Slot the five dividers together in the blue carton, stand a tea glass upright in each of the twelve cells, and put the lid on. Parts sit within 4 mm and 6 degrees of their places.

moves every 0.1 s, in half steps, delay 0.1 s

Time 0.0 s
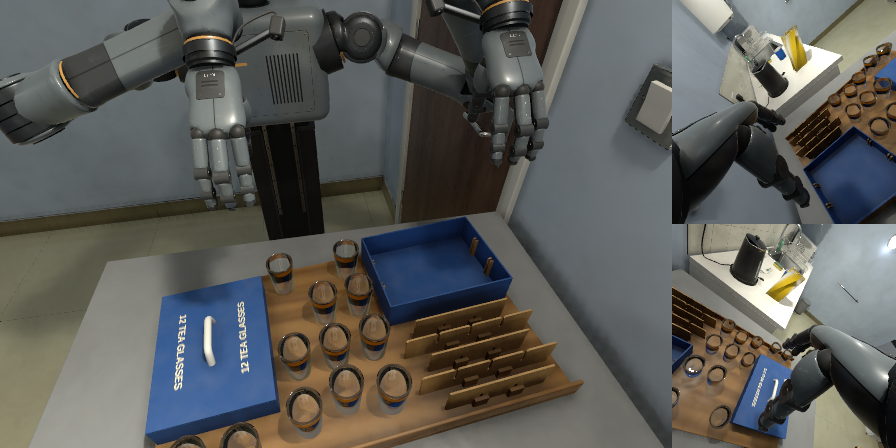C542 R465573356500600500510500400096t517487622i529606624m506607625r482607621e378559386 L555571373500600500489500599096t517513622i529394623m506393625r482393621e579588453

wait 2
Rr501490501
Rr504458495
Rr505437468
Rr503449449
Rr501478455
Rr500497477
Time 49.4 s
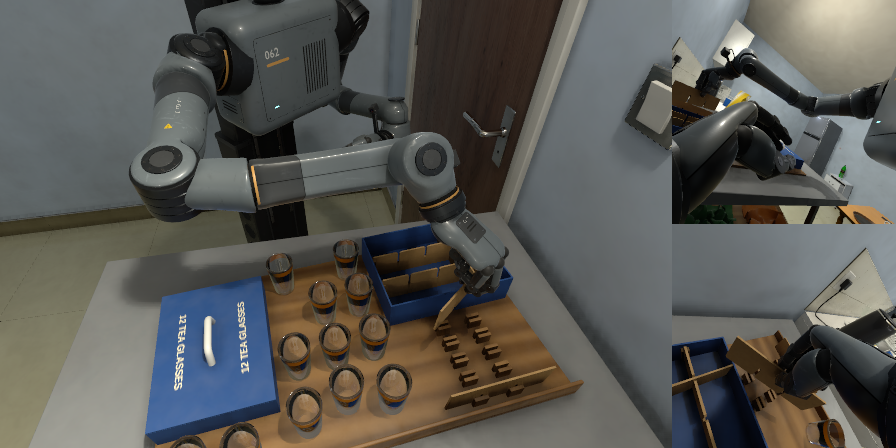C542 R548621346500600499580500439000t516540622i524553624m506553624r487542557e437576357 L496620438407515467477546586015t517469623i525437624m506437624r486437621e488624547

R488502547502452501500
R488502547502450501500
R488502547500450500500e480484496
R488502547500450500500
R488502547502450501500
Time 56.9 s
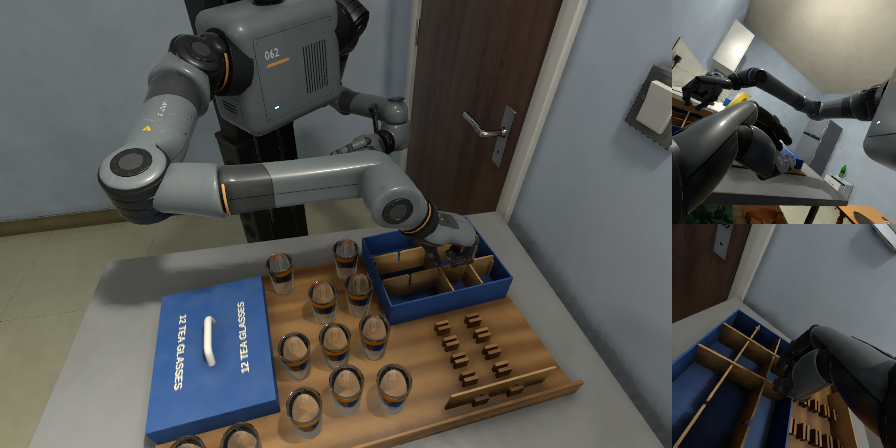C542 R545629360507600504600493506011t517533624i525561625m506560624r487540567e429577357 L496620437407515467477546586015t517469623i525437624m506437624r486437621e488625547

R514502441499550502500
R514502441499550502500e514506501
R514502441500550504500
R515502439500550504500
R515502439499550502500
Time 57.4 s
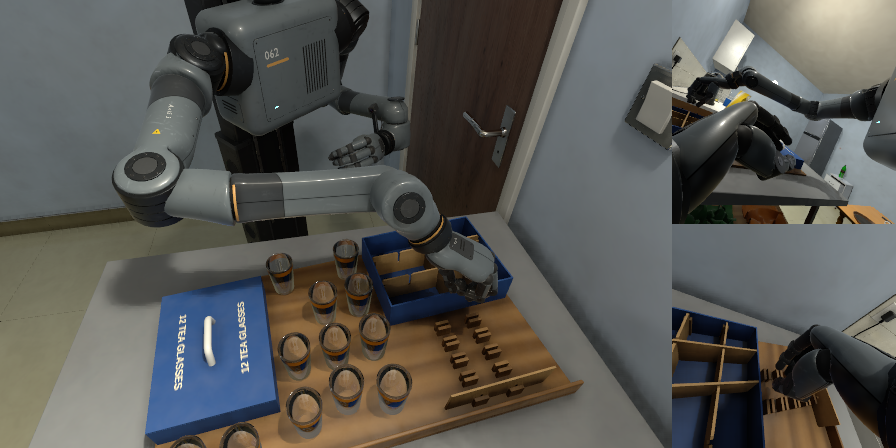C542 R549630343505600502591496460011t517533624i525561625m506560624r487540567e434579357 L496620438407515467477546586015t517469623i525437624m506437624r486437621e488624547

R514500441499548502500
R514500441499548504500
R517500440499550504500
R516502442499550504500
R514502441499550504500
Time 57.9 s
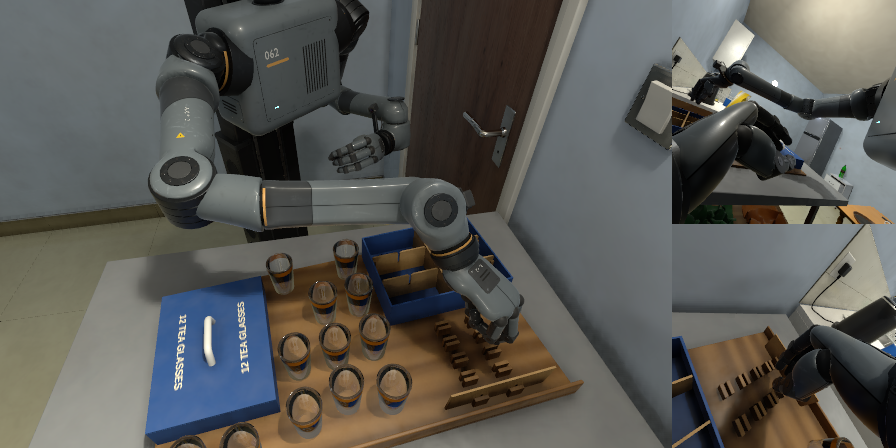C542 R553630328503600500566498425011t517533624i525561625m506560624r487540567e443581359 L496620437407515467477546586015t517469623i525437624m506437624r486437621e488624547

R514502441501550503500
R514502441501548503500
R513506449499542504500e564490523
R509512465499530504500e552492520
R505512481499518502500e535498516
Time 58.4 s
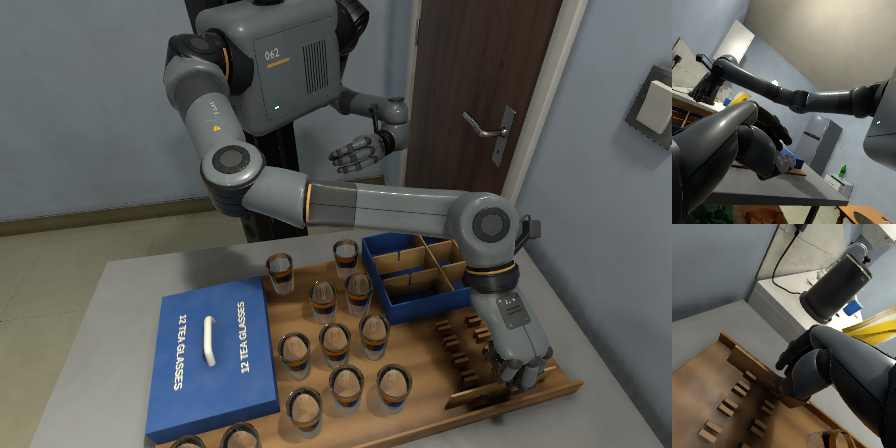C542 R557631312500600500527500404011t517533624i525561625m506560624r487540567e463580365 L497620437407515467477546586015t517469623i525437624m506437624r486437621e488625547

R501506492
hold
hold
hold
hold
R500522500
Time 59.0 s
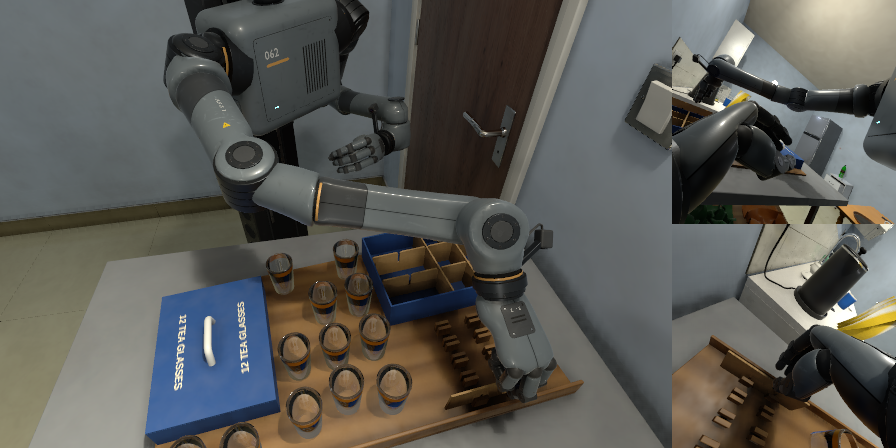C542 R557632311500600500524500403011t517533624i525561625m506560624r487540567e465580366 L496620438407515467477546586015t517469623i525437624m506437624r486437621e488624547

R500542500500502500500
R500546500
R500536500
R500520500
hold
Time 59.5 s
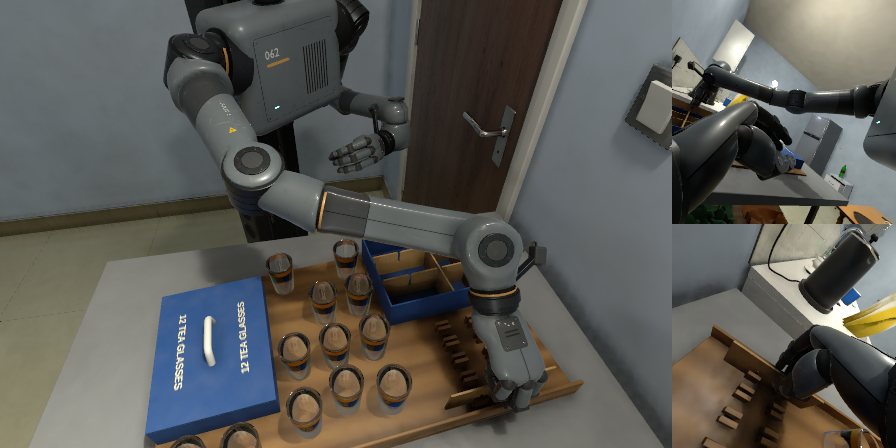C542 R557641311500600500523500403011t517533624i525561625m506560624r487540567e466584368 L496620437407515467477546586015t517469623i525437624m506437624r486437621e488624547

hold
Rt500503500i500496500m500498501
Rt500506500i499494500m500496501
Ri499494500m500495500
Rt500506500i499493500m500494500
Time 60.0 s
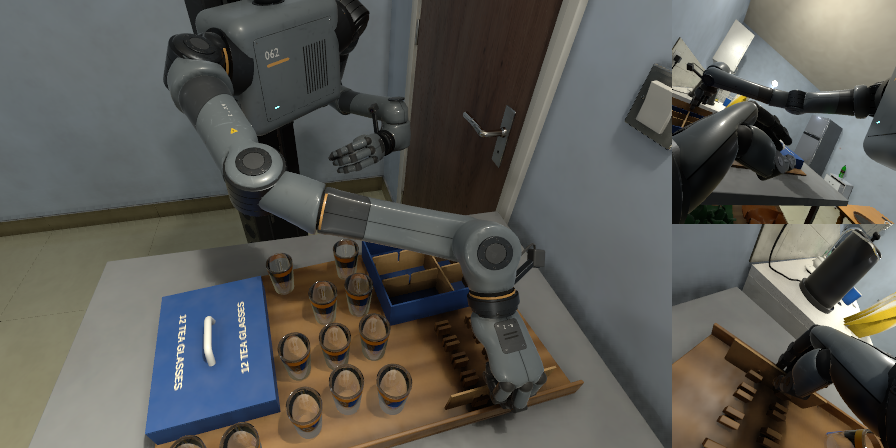C542 R557641311500600500523500403003t517537624i524556625m506557625r487540567e466584368 L496620437407515467477546586015t517469623i525437624m506437624r486437621e488624547

Rt500502499i500496499
Rt501512496i500494497m500496498r500500499
Rt503526488i499488494m500490493r500500497
R500494500t506537480i499483491m500485490
R498480499i499483491r500500497
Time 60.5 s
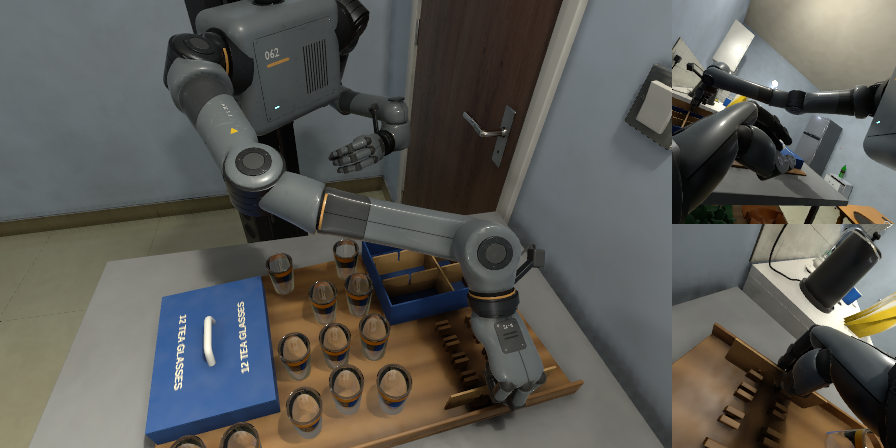C542 R557641311500600500523500403000t516540623i524553624m506553624r487540564e466584368 L496620438407515467477546586015t517469623i525437624m506437624r486437621e488625547

R501454498t506536480i499482491m500484490r500500497
R500430500500498500500t506535481r500500497
R495414507500494500500i498481491r500500497e483464478
R492414516500488500500e471466476
R482444534500474500500r500501497e449480472
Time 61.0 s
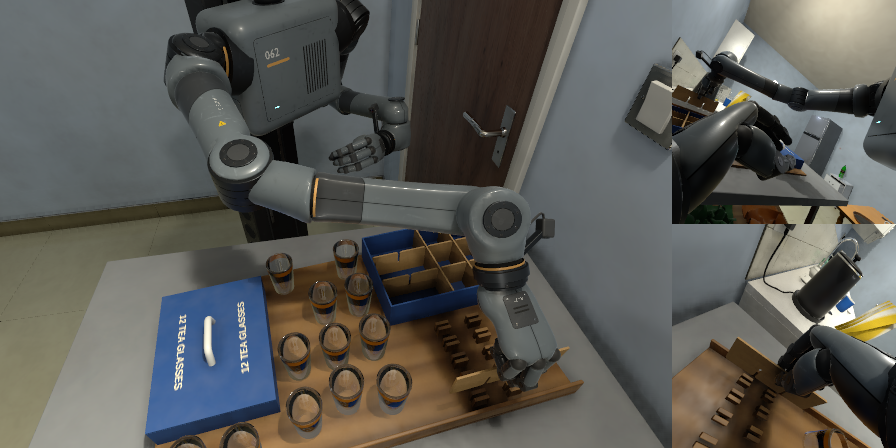C542 R556622312500600499528499404000t516541623i524554624m506553624r487540560e461577364 L496620438407515467477546586015t517469623i525437624m506437624r486437621e488624547

R473482552502458501500
R469500559502452501500
R468504560500450500500r500501499
R467506562500450500500
R469504563502450501500
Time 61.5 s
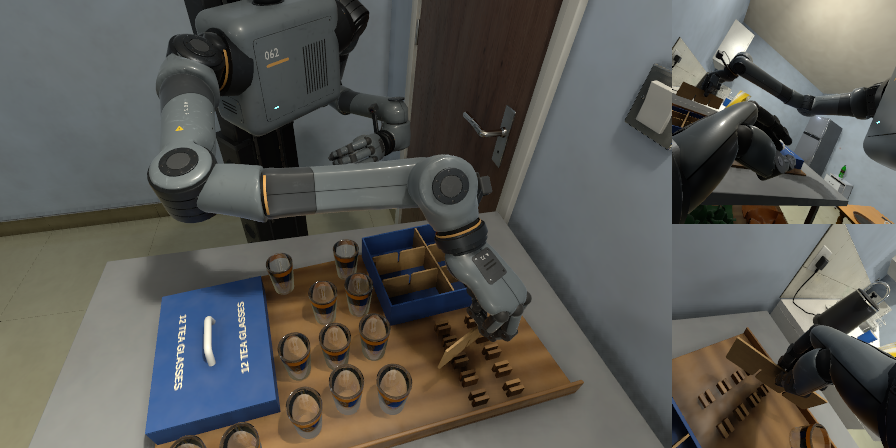C542 R548620328500600499566499425000t516541623i524554624m506553624r487542557e441578358 L496620437407515467477546586015t517469623i525437624m506437624r486437621e488625547

R469504563502448501500
R470504561502448501500
R470504561502450501500
R470504561502450501500e456482498
R470504561502450501500
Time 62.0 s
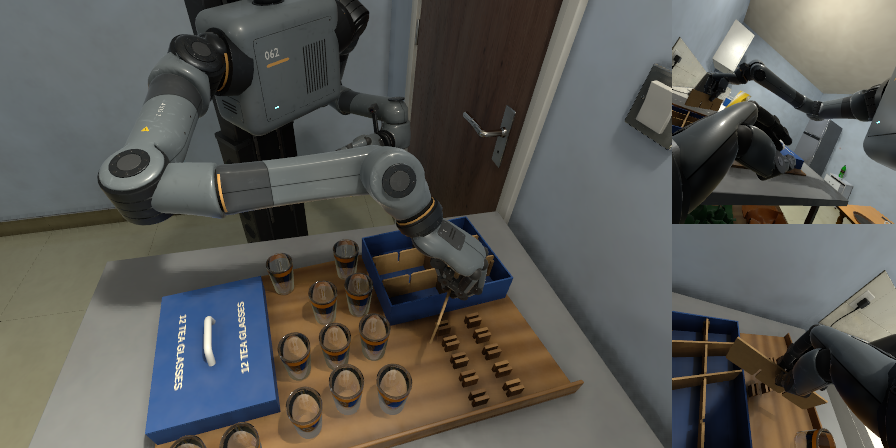C542 R541621343500600499591500460000t516541623i524554624m506553624r487542557e429577357 L496620437407515467477546586015t517469623i525437624m506437624r486437621e488625547

R470504561502450501500
R470504561502450501500
R470504561502450501500
R470504561502450501500
R471504557502452501500
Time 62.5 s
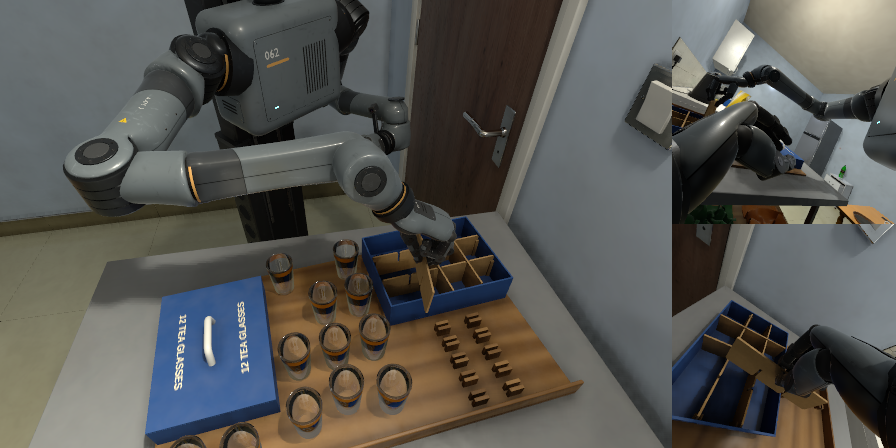C542 R532622360500600499600500506000t516541623i524554624m506553624r487542557e419572357 L496620437407515467477546586015t517469623i525437624m506437624r486437621e488625547

R478502545502462501500
R485502533502474501500
R492502516500486500500
hold
R500500500502500501500
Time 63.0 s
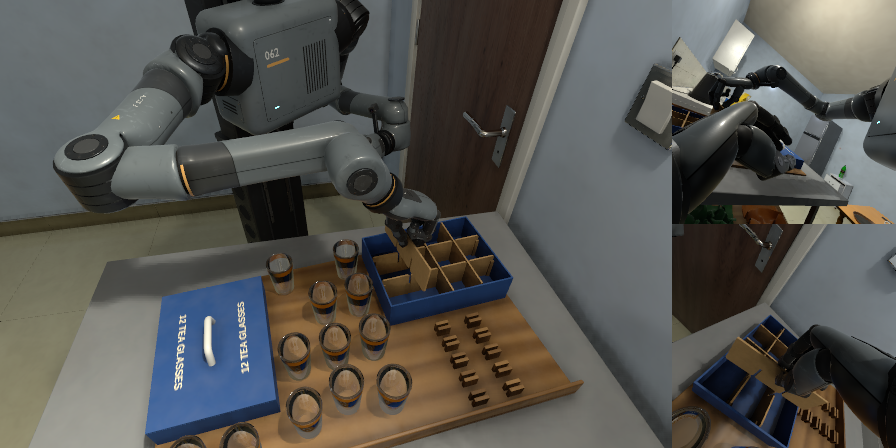C542 R528622369500600499595500532000t516541623i524554624m506553624r487542557e416571358 L496620437407515467477546586015t517469623i525437624m506437624r486437621e488625547

hold
hold
Rt509534481r500501499
Rt510534481
hold
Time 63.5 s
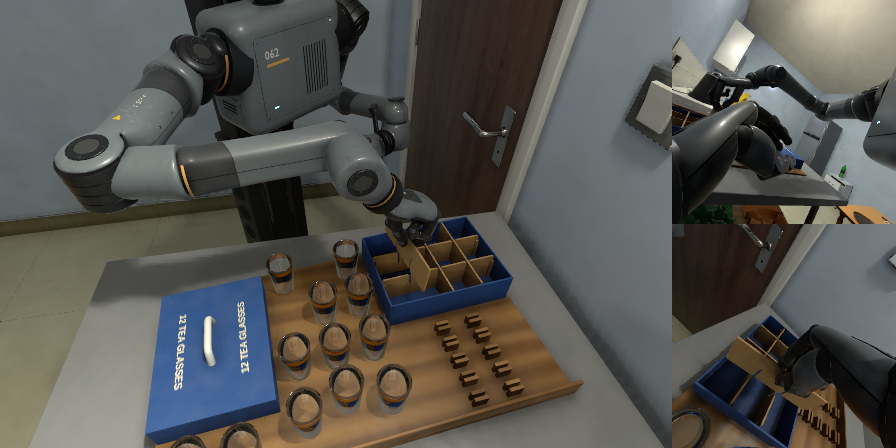C542 R528622370500600500595500532000t518541623i524554625m506553623r486543556e416571358 L496620438407515467477546586015t517469623i525437624m506437624r486437621e488625547

hold
Rm500485491
Rt506534481i498480490
hold
hold
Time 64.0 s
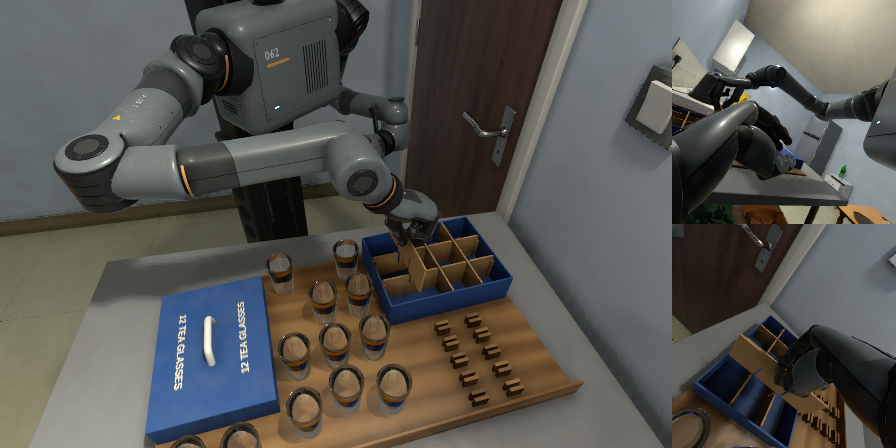C542 R528622369500600500595500532000t518541623i524554625m506553623r486543556e416571358 L496620437407515467477546586015t517469623i525437624m506437624r486437621e488625547

hold
R500504500500496489500
R499510502499494480500
R497512501499496487500
R497512501
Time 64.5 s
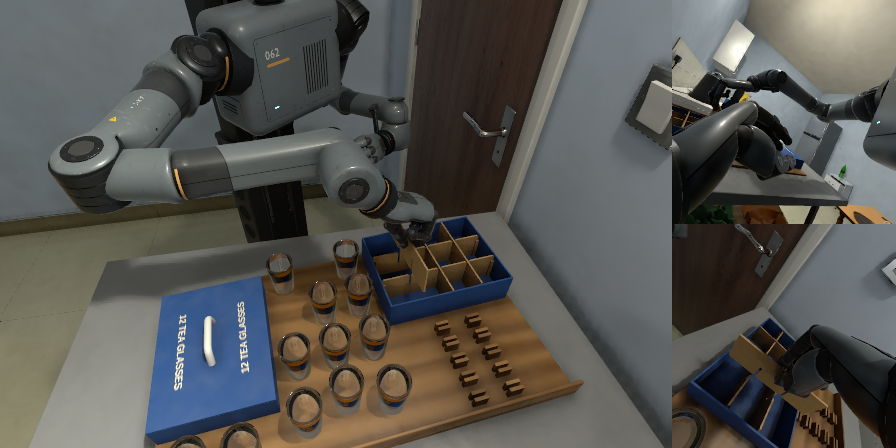C542 R528624370509600499593492535000t518541623i524554625m506553623r486543556e413572359 L496620437407515467477546586015t517469623i525437624m506437624r486437621e488625547

R500512500
R502512501
R500510504
R498508506
R499508504
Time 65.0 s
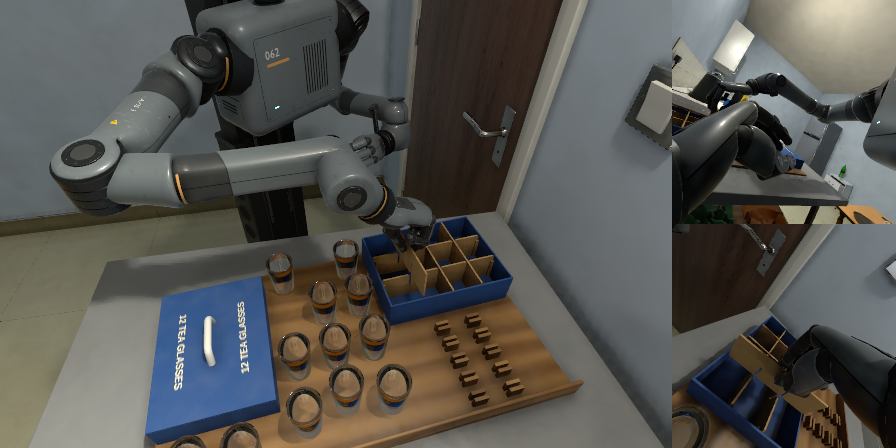C542 R528627370509600499593492535000t518541623i524554625m506553623r486543556e413573359 L496620437407515467477546586015t517469623i525437624m506437624r486437621e488625547

R500510500502500501500
R501512496506500502500
R501512496506500500500
R501510496506500500500
R500506496e507496498
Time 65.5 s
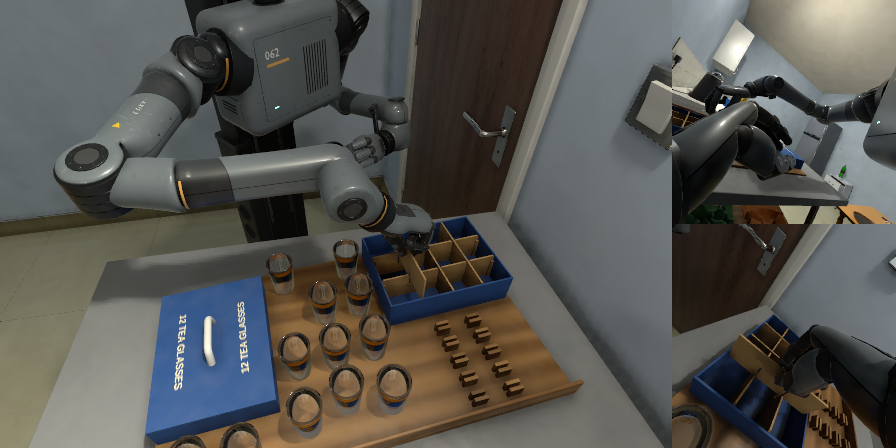C542 R528630370508600504594491534000t518541623i524554625m506553623r486543556e414575359 L496620437407515467477546586015t517469623i525437624m506437624r486437621e488625547

R501502498502500501500
hold
hold
hold
hold
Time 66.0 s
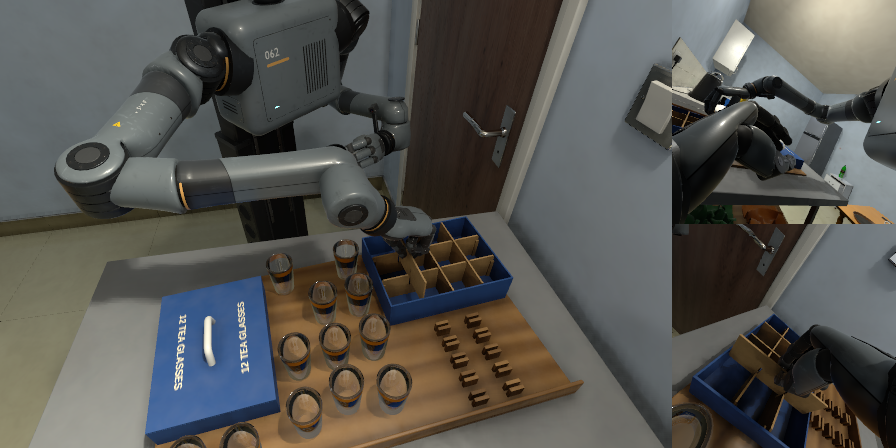C542 R528630370508600505594491534000t518541623i524554625m506553623r486543556e414574359 L496620437407515467477546586015t517469623i525437624m506437624r486437621e488624547

R497510501
R497520501
R500526500
R500528500
R500528500
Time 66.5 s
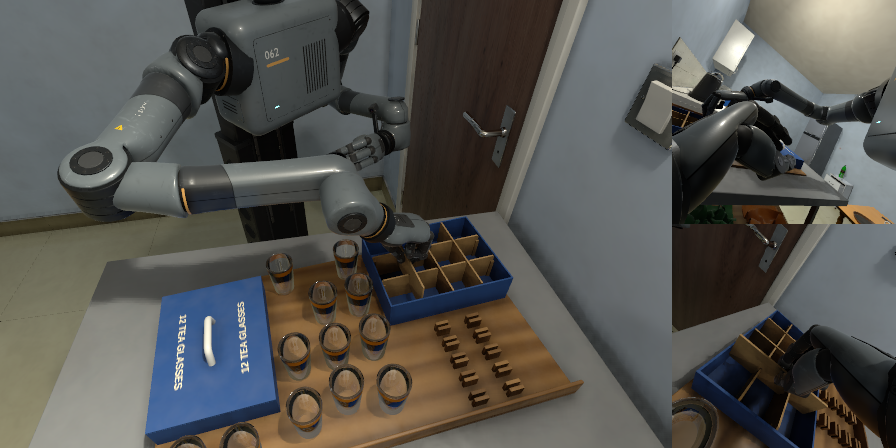C542 R528635370508600505594491534000t518541623i524554625m506553623r486543556e414576359 L496620437407515467477546586015t517469623i525437624m506437624r486437621e488624547

R500528500
R500524500
R500516500
R500508500
hold
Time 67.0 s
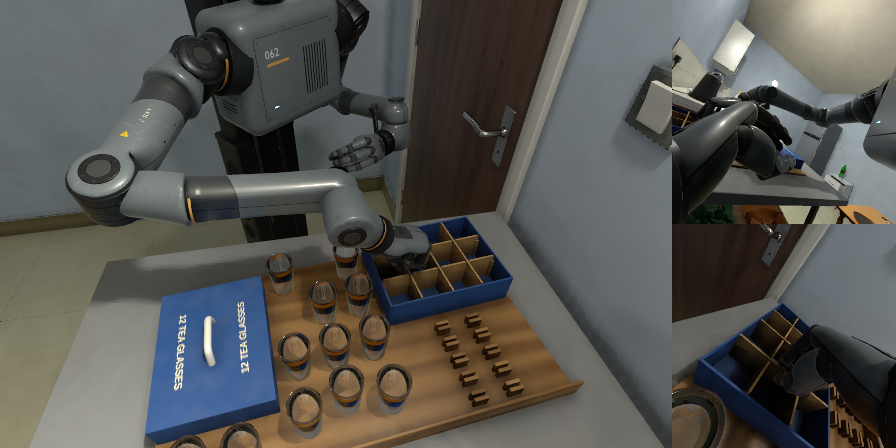C542 R528641370508600505594491534000t518541623i524554625m506553623r486543556e415579359 L496620438407515467477546586015t517469623i525437624m506437624r486437621e488624547

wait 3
Rt504518493i499490496m500492496
Rt500501500i500499500m500499500
Rt500499500i500501500m500501500
Rt500499500i500501500m500502500
Rt500499499i500502499m500502499
Rt500498500i500503500m500503500
Rt500491500i501509500m500509501r500498504
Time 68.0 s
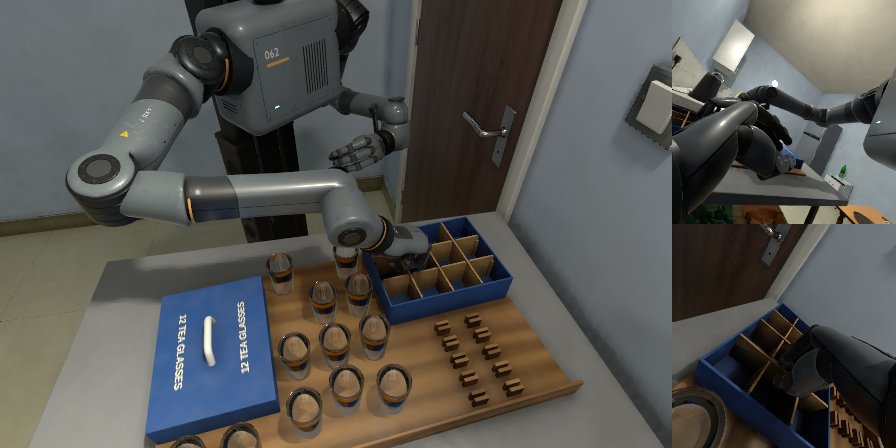C542 R528641370508600505594491534001t518538623i524557625m506555624r486543556e414579359 L496620438407515467477546586015t517469623i525437624m506437624r486437621e488624547

Rt500486500i501513500m500514501r500497506
Rt499483500i502516500m500517501r500498507
Rt499482500i502517500m500518500r500500506
Rt499483500i502516500m500517500r500500504
Rt500488500
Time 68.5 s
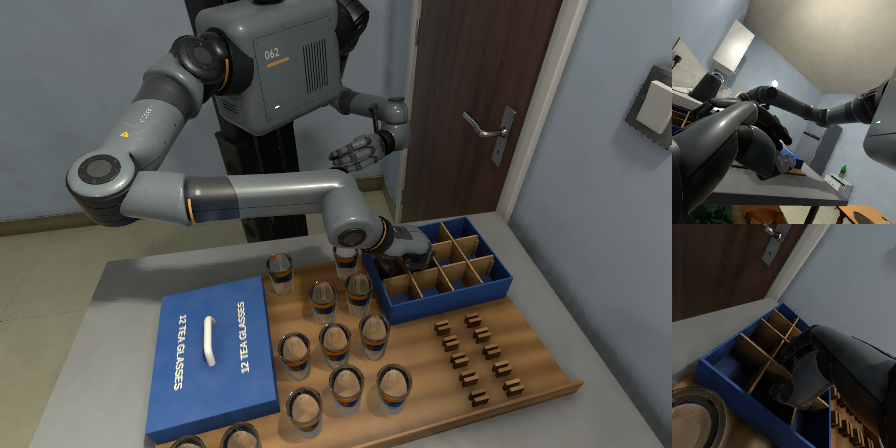C542 R528641370508600505594491534045t517517623i526578625m506578625r487541565e414579359 L496620438407515467477546586015t517469623i525437624m506437624r486437621e488624547

Rr500500501
Rr500500501
hold
hold
R500490500
